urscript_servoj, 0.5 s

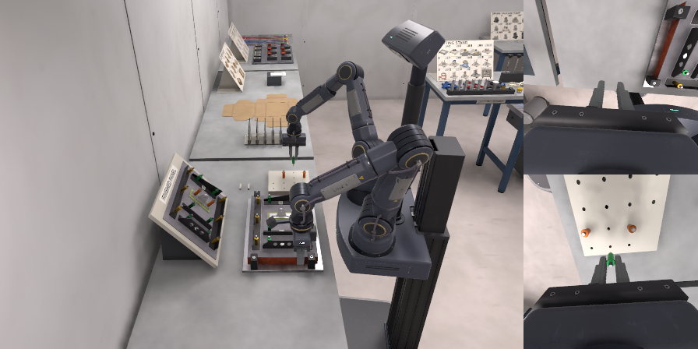R joints 50 25 22 103 -36 48 -106, 384 -442 962, 0 0 -100, 99 13 0, 15. L joints -14 -5 -33 120 -25 60 1, 299 355 1074, 0 0 -100, 13 -99 0, 22. Torso joints 591. Base. Camera 255 1279 1966, 14 -83 -54, -99 -15 -3
servoj([0.8744, 0.4333, 0.3781, 1.7998, -0.6245, 0.8426, -1.8453]) # right
rq_move(221) # right
servoj([-0.2390, -0.0876, -0.5678, 2.1026, -0.4447, 1.0402, 0.0121]) # left
rq_move(203) # left
set_torso([0.591])
set_base([0.000, 0.000, 0.0000])

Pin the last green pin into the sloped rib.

servoj([0.8774, 0.3997, 0.3932, 1.7879, -0.5936, 0.8862, -1.8691]) # right
rq_move(255) # right
